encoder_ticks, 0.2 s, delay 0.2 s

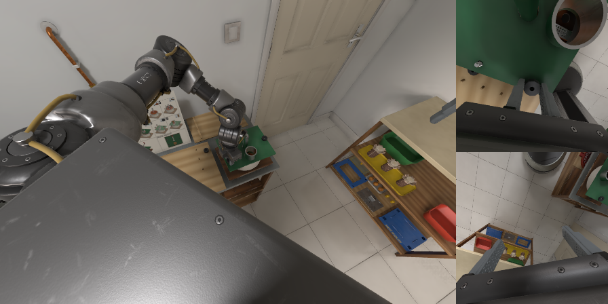R joints 131 25 -129 84 -75 38 141, 576 -290 537, 0 0 -100, 0 100 0, 110. L joints 80 29 -122 108 -57 -19 -40, 420 222 133, 0 0 -100, -43 -90 0, 29. Torso joints 914. Base. Head 32 59. Camera 107 36 814, 43 27 -86, 53 -85 0
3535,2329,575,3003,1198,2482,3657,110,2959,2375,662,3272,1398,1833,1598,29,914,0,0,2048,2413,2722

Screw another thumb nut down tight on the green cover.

3534,2329,574,3002,1198,2482,3657,110,2981,2362,619,3273,1436,1841,1008,18,915,0,0,2048,2412,2721
